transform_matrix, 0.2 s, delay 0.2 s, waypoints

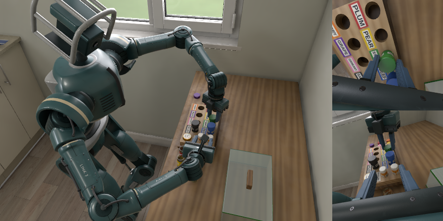R 490 -18 936, 4 94 -33, 100 -4 -1, 48. L 505 176 887, -1 2 -100, 86 -51 -2, 36. Base. Camera 578 -738 1752, -23 71 -67, 96 27 -5
right matrix: 0.021 0.999 0.037 0.490 0.334 -0.042 0.942 -0.018 0.942 -0.007 -0.335 0.936; gripper: 0.048
left matrix: 0.505 0.863 -0.014 0.505 0.863 -0.505 0.020 0.176 0.010 -0.022 -1.000 0.887; gripper: 0.036
base: 0.000 0.000 0.000

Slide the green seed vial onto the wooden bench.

right matrix: 0.033 0.996 0.081 0.500 0.337 -0.087 0.937 0.075 0.941 -0.004 -0.339 0.936; gripper: 0.047
left matrix: 0.495 0.869 -0.024 0.505 0.869 -0.495 0.015 0.176 0.001 -0.028 -1.000 0.923; gripper: 0.000
base: -0.001 0.000 0.000
